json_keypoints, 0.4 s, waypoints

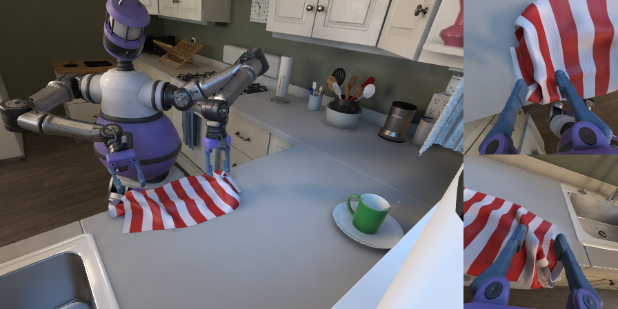R 502 224 985, 70 61 -37, 66 -75 1, 50. L 352 469 983, 14 12 -98, 63 -78 0, 50. Camera 1100 587 1471, -87 -9 -49, -14 99 7
{"right": {"points": [417.8, 151.0, 1029.5, 478.5, 250.8, 984.8, 524.9, 197.8, 985.1]}, "left": {"points": [335.4, 454.8, 1101.4, 374.3, 441.5, 983.3, 330.0, 496.1, 983.5]}}

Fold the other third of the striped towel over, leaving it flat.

{"right": {"points": [432.6, 165.9, 1045.7, 488.8, 264.9, 992.5, 537.9, 208.9, 992.4]}, "left": {"points": [363.3, 476.1, 1110.5, 395.1, 453.7, 990.8, 347.6, 512.3, 991.0]}}
